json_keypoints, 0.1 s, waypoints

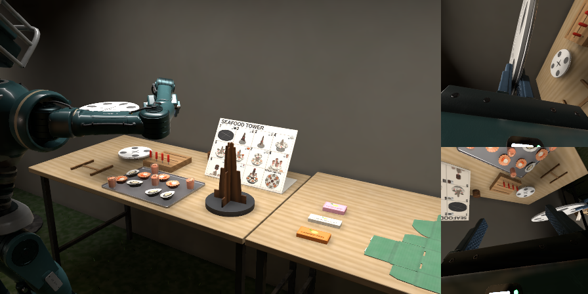R 571 -212 1141, 51 55 -67, -73 68 0, 110. L 562 200 1081, 100 5 3, 3 0 -100, 10. Base. Camera -653 -1255 1543, 80 50 -32, 53 -85 0
{"right": {"points": [510.2, -277.6, 1220.8, 618.5, -256.1, 1140.6, 523.2, -167.8, 1140.8]}, "left": {"points": [442.4, 193.8, 1077.8, 562.7, 199.5, 1066.5, 561.8, 199.5, 1096.4]}, "base": [0.0, 0.0, 0.000]}

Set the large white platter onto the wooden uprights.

{"right": {"points": [508.9, -278.4, 1221.2, 617.3, -256.8, 1141.3, 522.0, -168.5, 1141.4]}, "left": {"points": [441.2, 193.1, 1076.8, 561.5, 198.8, 1075.2, 560.1, 198.8, 1095.2]}, "base": [0.2, -33.7, 0.001]}
